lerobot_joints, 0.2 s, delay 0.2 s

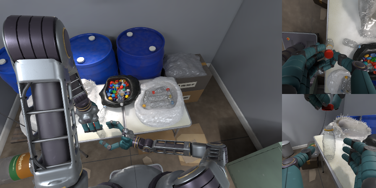R joints 70 115 33 103 55 16 -111, 507 195 87, 44 89 -11, 90 -44 0, 114, tips 0 -73 232, 37 69 234, 0 69 234, -37 69 234. L joints -28 45 -42 126 28 18 152, 527 243 260, 0 0 -100, 100 5 0, 36, tips 0 33 232, 37 -26 234, 0 -32 235, -37 -26 234. Torso joints 230. Camera 48 -11 1223, 57 -9 -81, -15 -99 0
{"right_j1.pos": 70.2, "right_j2.pos": 114.6, "right_j3.pos": 33.4, "right_j4.pos": 103.5, "right_j5.pos": 54.9, "right_j6.pos": 16.3, "right_j7.pos": -111.4, "right_grip.pos": 57, "right_thumb_x.pos": 0.0, "right_thumb_y.pos": -73.1, "right_thumb_z.pos": 231.9, "right_index_x.pos": 36.8, "right_index_y.pos": 69.3, "right_index_z.pos": 234.4, "right_middle_x.pos": 0.0, "right_middle_y.pos": 69.4, "right_middle_z.pos": 234.4, "right_ring_x.pos": -36.8, "right_ring_y.pos": 69.4, "right_ring_z.pos": 234.3, "left_j1.pos": -27.9, "left_j2.pos": 45.1, "left_j3.pos": -42.2, "left_j4.pos": 125.6, "left_j5.pos": 28.4, "left_j6.pos": 17.9, "left_j7.pos": 151.6, "left_grip.pos": 18, "left_thumb_x.pos": 0.0, "left_thumb_y.pos": 32.6, "left_thumb_z.pos": 232.0, "left_index_x.pos": 36.8, "left_index_y.pos": -25.6, "left_index_z.pos": 233.9, "left_middle_x.pos": 0.0, "left_middle_y.pos": -32.1, "left_middle_z.pos": 235.0, "left_ring_x.pos": -36.8, "left_ring_y.pos": -25.6, "left_ring_z.pos": 233.5, "t1.pos": 230.2}

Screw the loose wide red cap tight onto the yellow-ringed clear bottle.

{"right_j1.pos": 68.3, "right_j2.pos": 118.0, "right_j3.pos": 35.4, "right_j4.pos": 101.7, "right_j5.pos": 61.7, "right_j6.pos": 13.8, "right_j7.pos": -118.6, "right_grip.pos": 56, "right_thumb_x.pos": 0.0, "right_thumb_y.pos": -72.2, "right_thumb_z.pos": 231.9, "right_index_x.pos": 36.9, "right_index_y.pos": 69.5, "right_index_z.pos": 234.4, "right_middle_x.pos": 0.0, "right_middle_y.pos": 69.5, "right_middle_z.pos": 234.4, "right_ring_x.pos": -36.9, "right_ring_y.pos": 69.6, "right_ring_z.pos": 234.4, "left_j1.pos": -27.9, "left_j2.pos": 45.1, "left_j3.pos": -42.3, "left_j4.pos": 125.6, "left_j5.pos": 28.4, "left_j6.pos": 18.0, "left_j7.pos": 151.6, "left_grip.pos": 11, "left_thumb_x.pos": 0.0, "left_thumb_y.pos": 28.7, "left_thumb_z.pos": 231.0, "left_index_x.pos": 36.9, "left_index_y.pos": -25.7, "left_index_z.pos": 233.5, "left_middle_x.pos": 0.0, "left_middle_y.pos": -25.1, "left_middle_z.pos": 233.1, "left_ring_x.pos": -36.9, "left_ring_y.pos": -24.9, "left_ring_z.pos": 233.7, "t1.pos": 229.8}
